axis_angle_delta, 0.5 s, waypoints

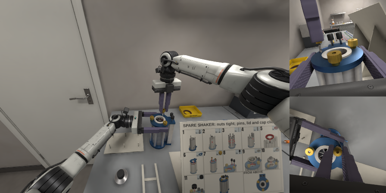R 589 -124 217, -1 0 -100, 20 -98 0, 20. L 552 -122 164, -4 -100 0, -100 4 0, 100. Base. Camera 161 -4 537, 87 -4 -48, -4 -100 0

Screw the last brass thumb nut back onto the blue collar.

right position: 0.0 0.1 -0.5; rotation: 0.07 -0.51 -0.86 0.1; gripper: 1.0
left position: 0.0 0.0 -0.1; rotation: -0.04 0.58 0.82 0.2; gripper: 9.1
base: 0.0 0.0 0.0
